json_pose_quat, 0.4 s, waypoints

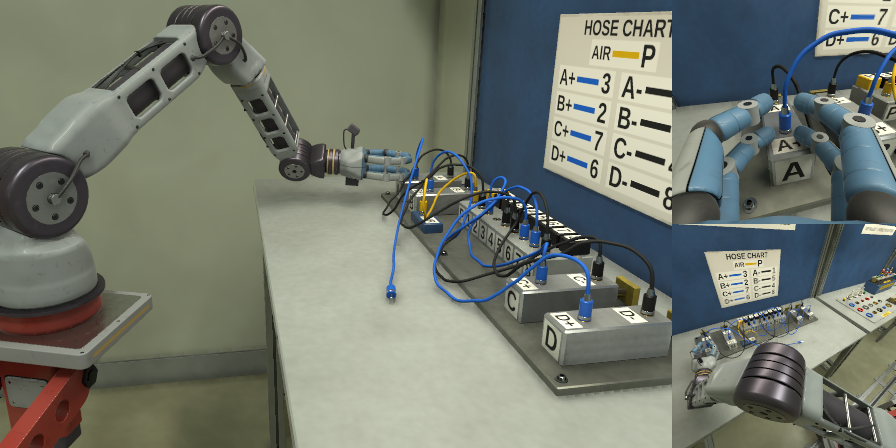R 901 -515 90, 14 -99 -5, -99 -14 1, 19, tips 19 -17 146, 18 17 147, -18 17 147, -18 -17 147. Base. Camera -469 -620 402, 93 18 -32, 19 -98 0
{"arm": {"position": [0.901, -0.515, 0.090], "rotation": [0.455, 0.548, -0.471, 0.520], "gripper": 0.019, "thumb": [0.019, -0.017, 0.146], "index": [0.018, 0.017, 0.147], "middle": [-0.018, 0.017, 0.147], "ring": [-0.018, -0.017, 0.147]}, "base": [0.000, 0.000, 0.000]}

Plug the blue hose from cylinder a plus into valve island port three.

{"arm": {"position": [0.868, -0.441, 0.145], "rotation": [0.437, 0.527, -0.510, 0.521], "gripper": 0.020, "thumb": [0.019, -0.018, 0.146], "index": [0.018, 0.019, 0.147], "middle": [-0.018, 0.018, 0.147], "ring": [-0.018, -0.018, 0.146]}, "base": [-0.001, 0.000, 0.000]}
